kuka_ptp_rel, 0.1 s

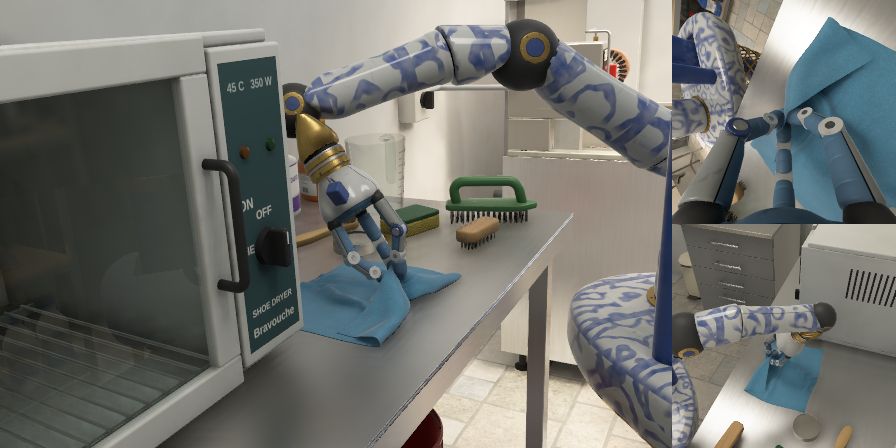R joints -67 47 21 60 7 101 41, 83 475 53, -42 -39 -82, 59 57 -57, 4, tips 0 -8 147, 10 6 147, -10 6 147. Torso joints 405. Camera -704 714 374, 93 -20 -30, -23 -97 -7

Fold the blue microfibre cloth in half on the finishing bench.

PTP_REL {A1 0.00, A2 -0.07, A3 0.00, A4 0.10, A5 0.01, A6 -0.05, A7 0.00}
GRIP(1.6)
